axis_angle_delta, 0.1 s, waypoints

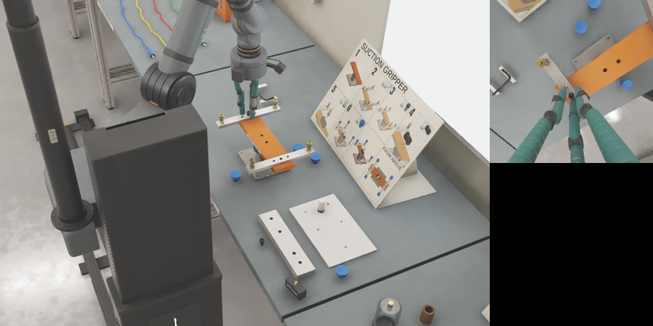R 295 -406 120, 0 -1 -100, -99 -12 0, 23. Base. Camera -1055 227 1273, 67 -31 -67, -41 -91 0

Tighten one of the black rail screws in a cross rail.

position: 0.1 0.0 -0.2; rotation: 0.15 0.00 -0.99 0.1; gripper: 0.0
